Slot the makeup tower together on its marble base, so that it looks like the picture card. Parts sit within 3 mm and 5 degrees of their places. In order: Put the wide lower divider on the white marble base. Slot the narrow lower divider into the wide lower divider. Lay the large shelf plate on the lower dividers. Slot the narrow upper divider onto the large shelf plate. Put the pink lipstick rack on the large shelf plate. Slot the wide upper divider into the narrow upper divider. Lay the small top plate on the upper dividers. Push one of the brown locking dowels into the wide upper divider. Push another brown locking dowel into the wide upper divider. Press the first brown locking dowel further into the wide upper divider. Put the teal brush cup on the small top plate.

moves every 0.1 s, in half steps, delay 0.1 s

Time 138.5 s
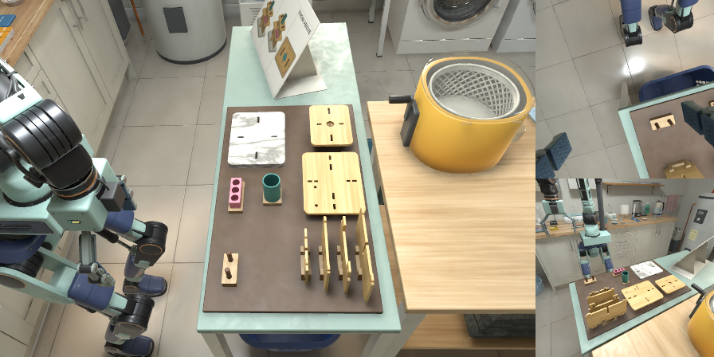C552 R426654341500600500505500600138e359563396

hold
B503498500
B510492501
B521484502
B530477503
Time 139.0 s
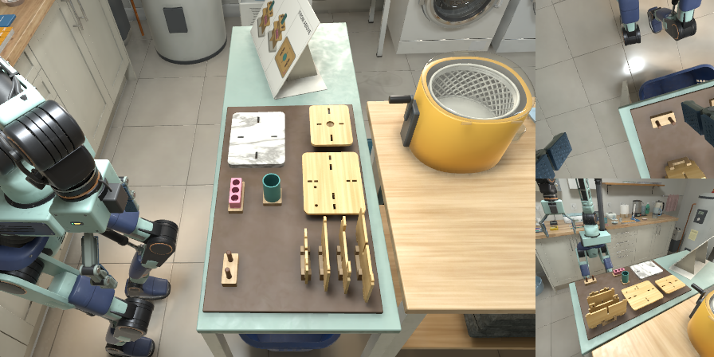C552 R428653340500600500505500600138e361563394

B537473503
B541470503
B543468503
B542468503
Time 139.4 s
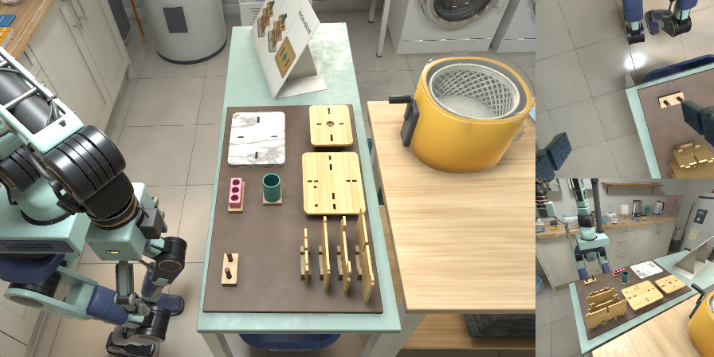C552 R445653327500600500504500600138e376563383

B538472503
B531477503
B523483502
B512491501
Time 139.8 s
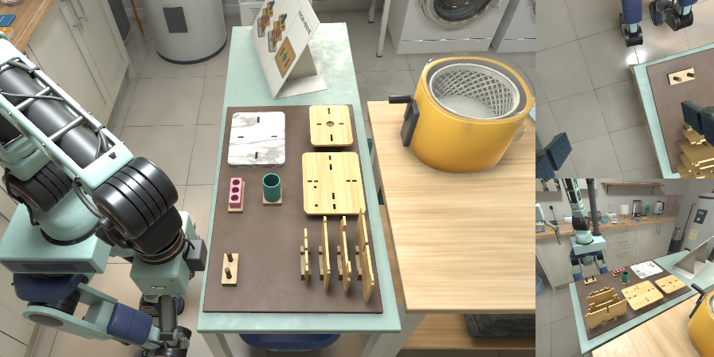C552 R461654316499600500503500600138e392563370

hold
hold
hold
hold
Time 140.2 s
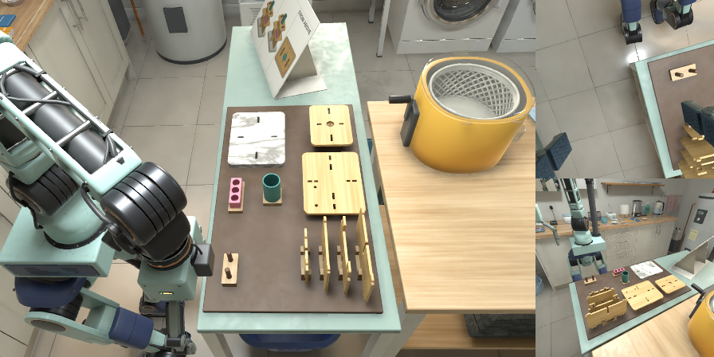C552 R462653315500600500503500600138e395563367

hold
hold
R521510512500512500493
R542520524500524500483
R558528534500530500500
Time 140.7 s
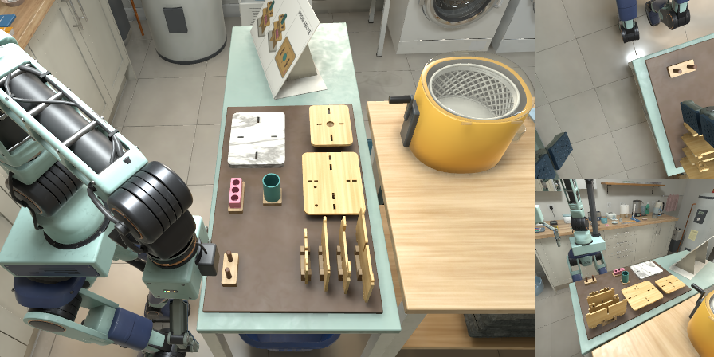C552 R467656317500600500512500599128e398564367

R565532538500532500483
R567532542500534500500
R570532543500536500485
R566530544500536498500
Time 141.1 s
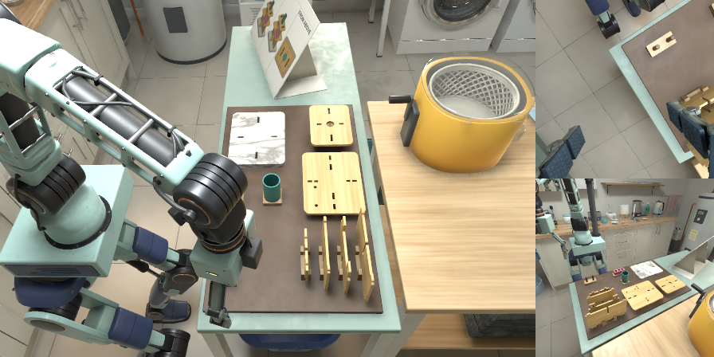C552 R480662325499600500534501594109e405566365

R565528542500536498486
R565532540500536498500
R567536538502536498486
R565532538502536498500
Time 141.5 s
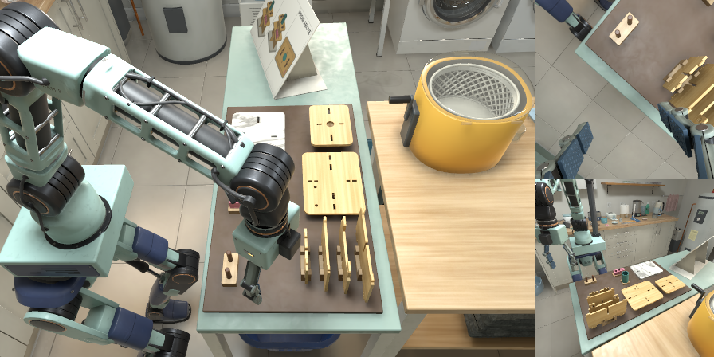C552 R494669334499600500559501581090e416570365

R565528540500536498485
R565528542500536498500
R567530542500536498486
R565530540500536498500
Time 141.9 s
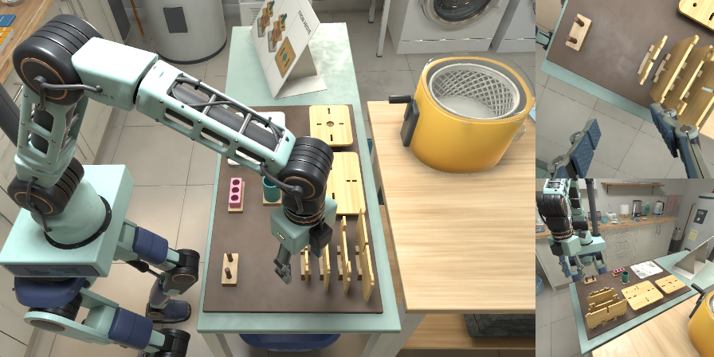C552 R508675342499600500578501562069e428575367

R563530541500536498486
R563530541500536498500
R563530541502536498486
R563532541502536500500
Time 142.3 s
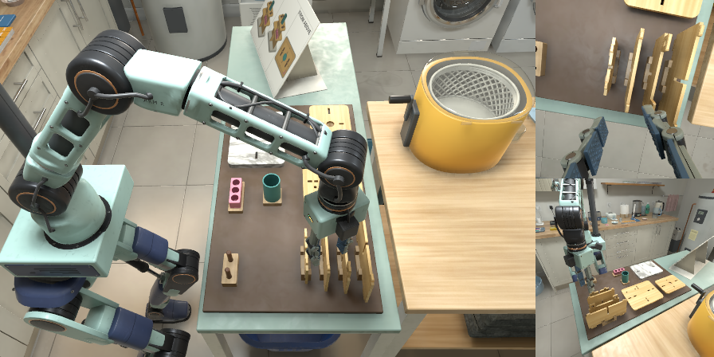C552 R524683352499600500594501535045e443586371

R565534538500536498487
R567536542500536498500
R565532540500534498490
R553526532500528498500
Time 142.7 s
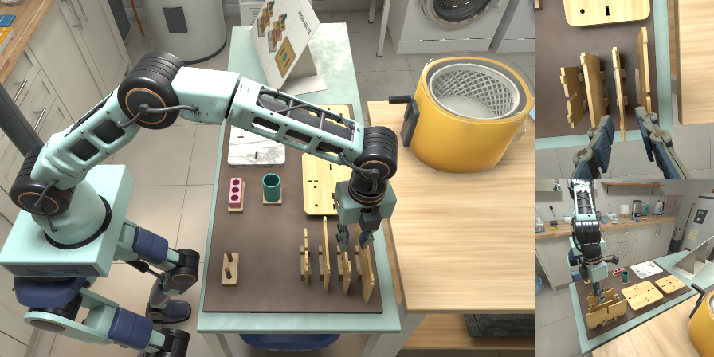C552 R539690361499600500600501508027e455599375

R542520524500522498500
R523510514500514498500
R507502505
hold
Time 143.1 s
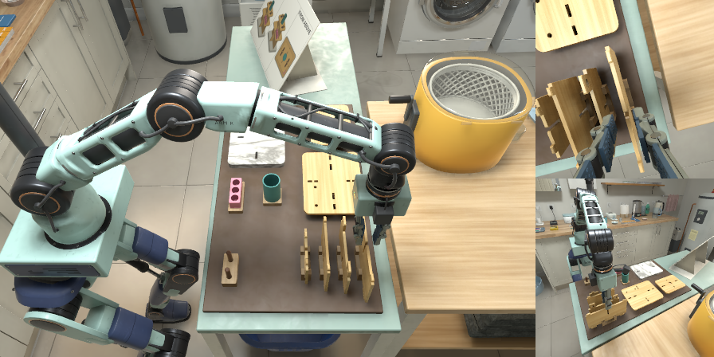C552 R544693364499600500600501497026e459606377

hold
R500524500502498500495
R502546500502498500490
R502554498
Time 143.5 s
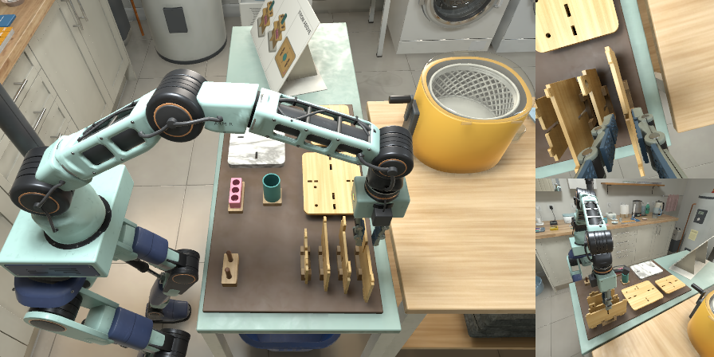C552 R544698364500600501600500498016e460607377

R502544498
R500528498
hold
hold
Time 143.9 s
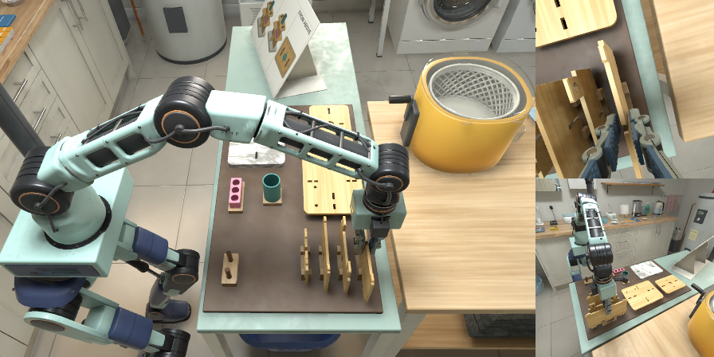C552 R545704364500600501600500498016e461609377

R500498500500500500484
hold
hold
hold
